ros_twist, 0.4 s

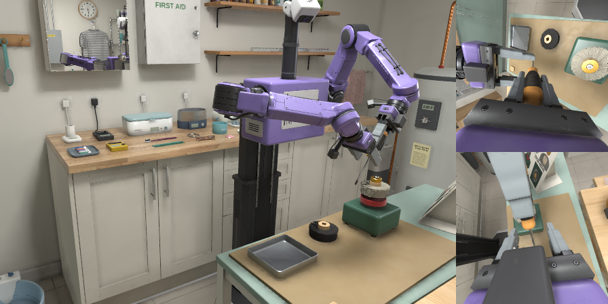R 486 -53 307, 2 71 -71, 100 -2 0, 60. L 484 -8 347, -1 -59 -81, 2 81 -59, 31. Base. Camera 1137 -1088 657, -77 56 -29, 58 81 2

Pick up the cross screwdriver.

right_twist: {linear: {x: 0.000, y: 0.000, z: 0.000}, angular: {x: 0.00, y: 0.00, z: 0.00}}
right_gripper: {position: 0.060}
left_twist: {linear: {x: -0.009, y: 0.069, z: 0.053}, angular: {x: 0.46, y: -0.02, z: 0.00}}
left_gripper: {position: 0.021}
cmd_vel: {linear: {x: 0.000, y: 0.000}, angular: {z: 0.000}}
